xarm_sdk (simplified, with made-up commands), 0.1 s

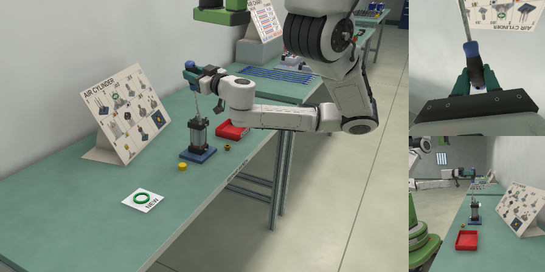R 802 -69 346, 100 -3 4, 4 97 -22, 33. Base. Camera -52 676 684, 65 -61 -45, -68 -73 1
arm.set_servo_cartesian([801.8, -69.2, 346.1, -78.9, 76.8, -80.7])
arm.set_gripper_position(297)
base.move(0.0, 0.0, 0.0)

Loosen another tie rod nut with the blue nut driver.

arm.set_servo_cartesian([801.5, -69.4, 342.8, -78.8, 76.7, -80.6])
arm.set_gripper_position(5)
base.move(0.1, 0.1, 0.0)
